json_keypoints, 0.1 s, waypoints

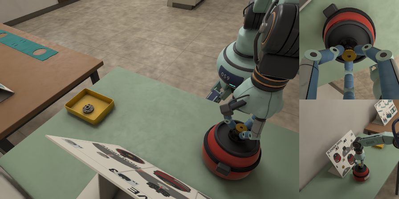R 472 302 156, 0 0 -100, -62 -79 0, 22, tips 0 -19 146, 17 10 146, -17 9 147. Camera 804 402 537, -37 -60 -71, -83 56 -4
{"arm": {"points": [471.8, 302.1, 275.7, 484.6, 318.8, 155.7, 458.6, 285.5, 155.7], "thumb": [0.0, -19.2, 146.3], "index": [16.6, 9.6, 145.8], "middle": [-16.8, 8.8, 146.6]}}

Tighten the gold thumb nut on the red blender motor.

{"arm": {"points": [472.0, 302.2, 276.2, 486.1, 320.9, 156.2, 457.6, 283.4, 156.2], "thumb": [0.0, -22.5, 146.6], "index": [20.0, 11.8, 146.2], "middle": [-20.1, 10.0, 146.9]}}
